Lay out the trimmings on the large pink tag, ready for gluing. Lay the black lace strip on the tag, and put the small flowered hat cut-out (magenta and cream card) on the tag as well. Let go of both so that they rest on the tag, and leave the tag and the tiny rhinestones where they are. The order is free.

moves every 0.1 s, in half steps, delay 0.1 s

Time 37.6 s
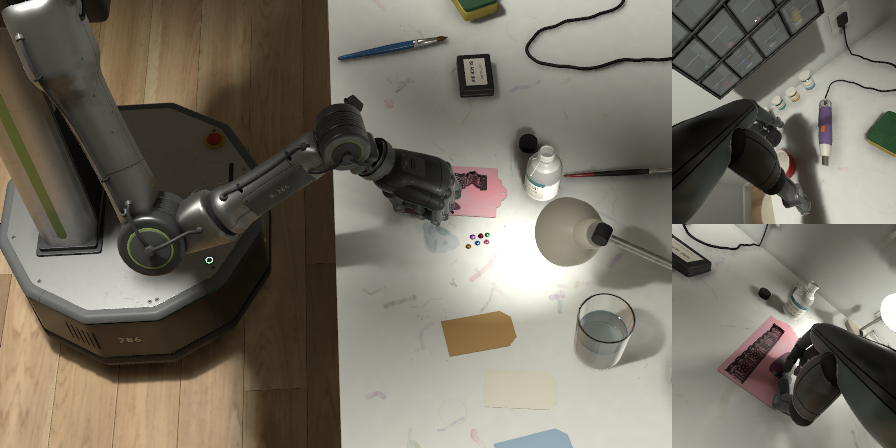C557 R508875502503600500600497499002t521540627i522568629m508551587r488548578l475547570e404855481 L530824668500600500400500497114t518513647i525376648m505375649r485375645l467377622e449831689

Rm500500496r500500496l501500497
R498500501t500503499m500500496r500500497l500500497
Rm500500496r500500497
R498500501m500500496r500501497l500501497
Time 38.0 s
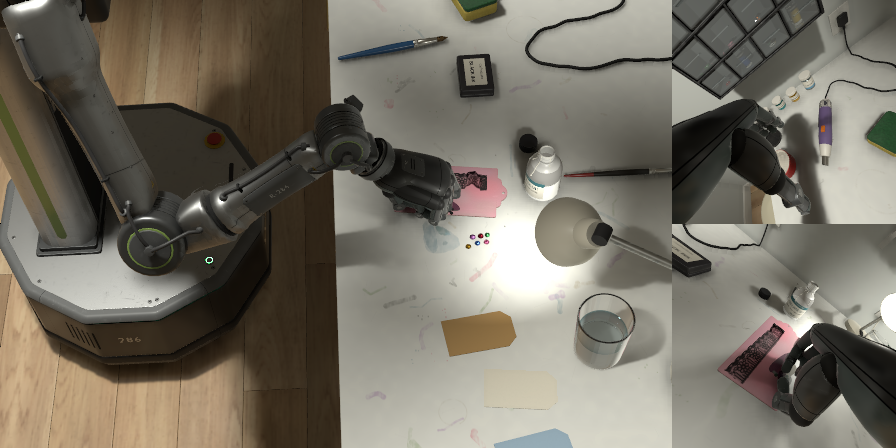C557 R508875502504600500600496499001t521540627i522567629m508552582r488548573l475547566e404855481 L530824668500600500400500497114t518513647i525376648m505375649r485375645l467377622e449831689

hold
R498498501m500501497r500501497l500501498
hold
hold
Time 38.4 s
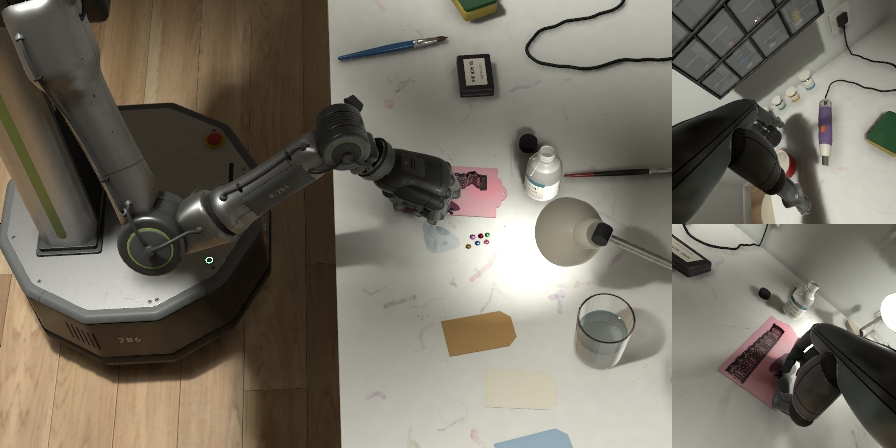C557 R508875502503600500600497499001t521540627i522567629m508552577r489549570l474548563e404855481 L530824668500600500400500497114t518513647i525376648m505375649r485375645l467377622e449831689

R498492501r499502499l500501499
R498486501
R498476501
R498472501t500504499i500496498
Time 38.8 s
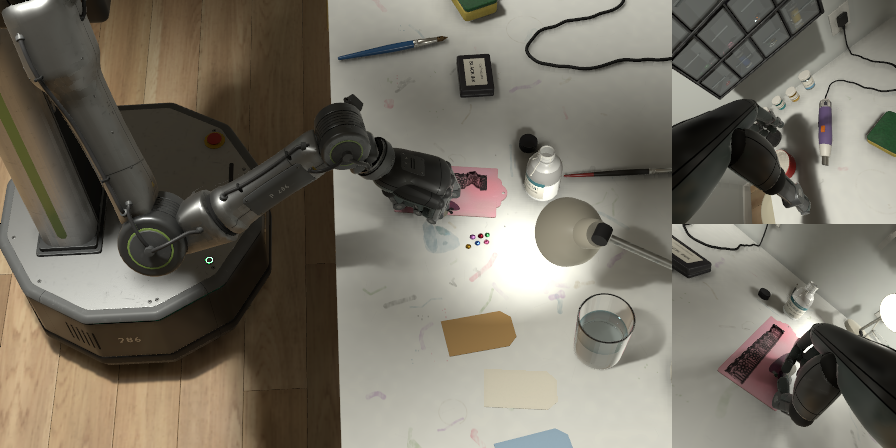C557 R508874502504600500600496499002t521540627i522567629m508553577r488550568l474549562e405855480 L531824668500600500400500497114t518513647i525376648m505375649r485375645l467377622e449831689

R498466501
R500462500
R500470500t500503499i500498499l501499501
Rm500500502r500499502l501499502
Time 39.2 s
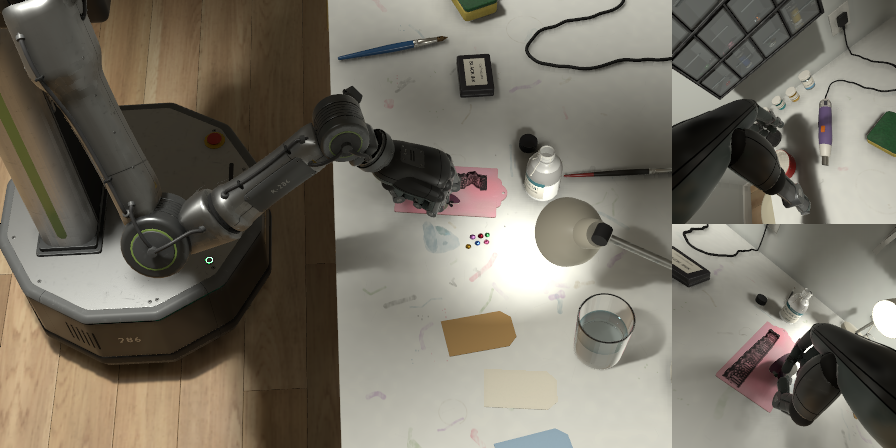C557 R508869502504600500600496499001t521540628i522566629m508553577r488550568l474549562e406853478 L530824668500600500400500497114t518513647i525376648m505375649r485375645l467377622e449831689

R498494501m500500503
Rr500499502l501499502
Rm500500502
hold
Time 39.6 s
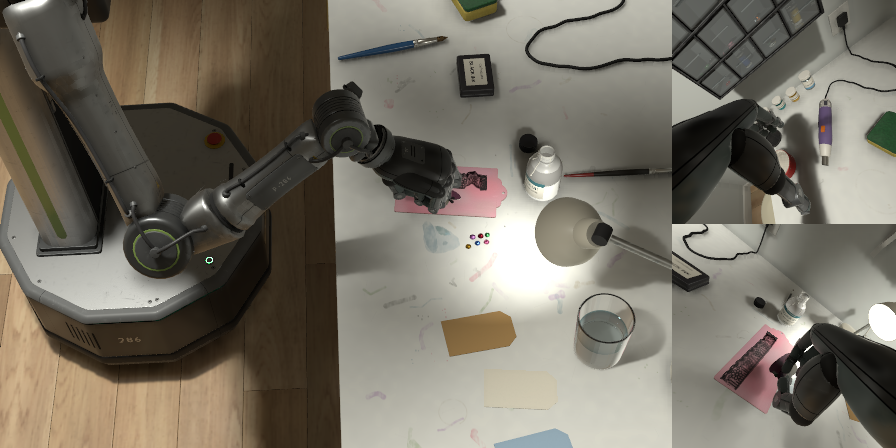C557 R508867502504600500600496499001t520541628i522567629m508552580r488549571l475548565e407852477 L530824668500600500400500497114t518513647i525376648m505375649r485375645l467377622e449831689

R499494503500492500500
R499490503500482500500
R501490504500474500500
R501492504500470500500
R502498506500466500500
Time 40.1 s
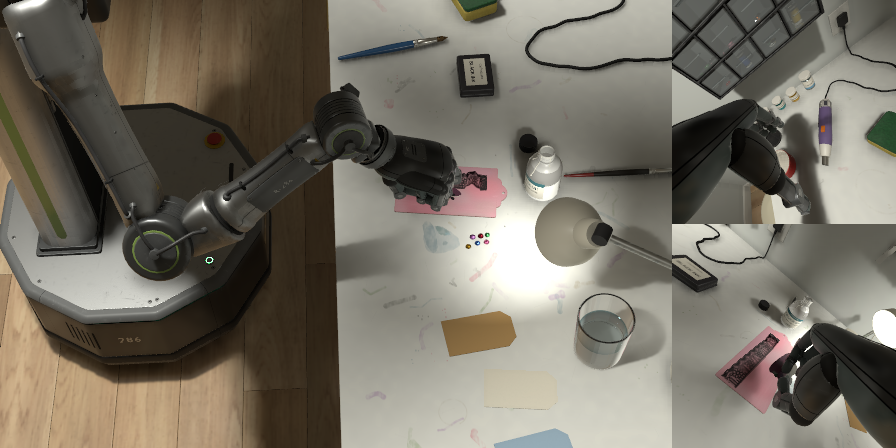C557 R508866502503600500599497510001t520541628i522567629m508552580r488549571l475548565e408850474 L530824668500600500400500497114t518513647i525376648m505375649r485375645l467377622e449831689

R502504506500462500500
R502510506500464500500
R502516506501468502500i501497499
R501526504500478504500t501503499m500500499r500501499l500501499
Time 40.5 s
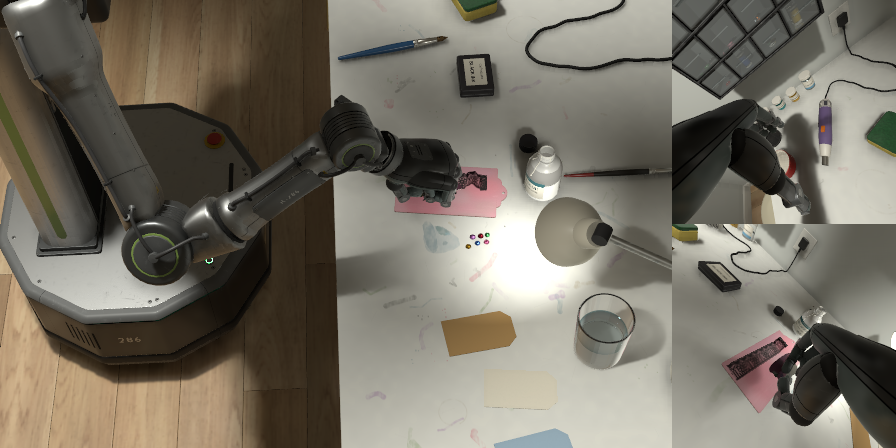C557 R509868503503600500595497532001t520541628i522567629m508552580r488549571l475548565e409848471 L530824668500600500400500497114t518513647i525376648m505375649r485375645l467377622e449831689

R501536504498486505500t501504498i501496498m500500498r500501498
R501536504498494505500l500501498
R501530502498498505500m500501498r500501498
Ri500497499
